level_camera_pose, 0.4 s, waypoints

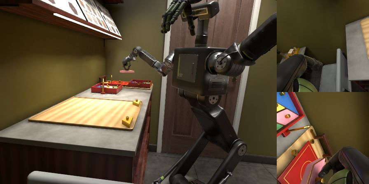R -104 149 1686, 6 85 53, -99 1 10, 1, tips 16 35 124, 16 57 125, 7 45 62, -10 43 56, -22 41 51. L 136 -81 634, 0 100 0, 93 0 38, 96, tips 15 12 123, 21 -106 124, 4 -106 125, -13 -107 122, -28 -104 102. Base. Camera 1196, 1 22 98, 100 -4 0
R474537671506585553401501510001t500500500i500500500m500500500r500500500l500500500 L534480409500600500593500538096t500500500i500500500m500500500r500500500l500500500 B500500500

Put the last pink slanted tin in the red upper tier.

R495540705518584551405501532001t501512496i502489496l501500500
